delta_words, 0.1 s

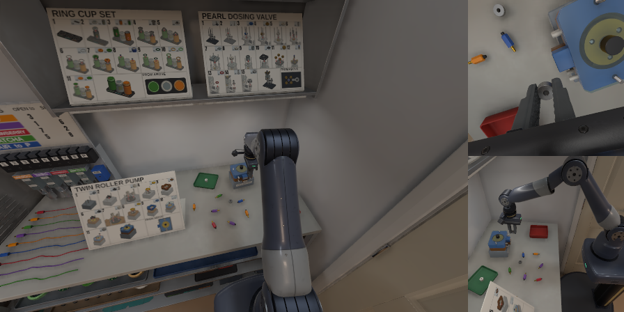R 87 618 623, 0 100 0, -18 0 98, 18. Base. Camera 774, 0 62 78, 100 0 0

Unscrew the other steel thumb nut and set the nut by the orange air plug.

R left 2 down 24 near 31 tipnear 1 cw 26 close 10 B500500500
